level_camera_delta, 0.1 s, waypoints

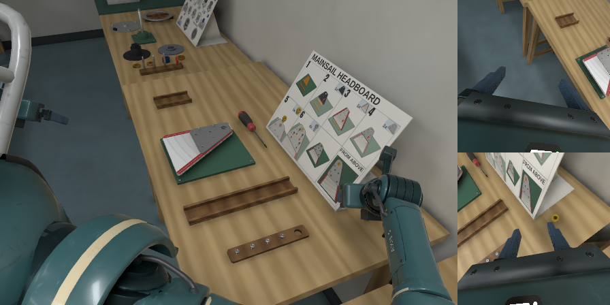R 286 568 530, 5 75 66, 100 0 -8, 54. L -502 511 780, 18 71 68, 97 0 -25, 110. Base. Camera 1541, 0 63 77, 100 0 0

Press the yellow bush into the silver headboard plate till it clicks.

R556527520499474499500 L501501500500499500500 B500500500
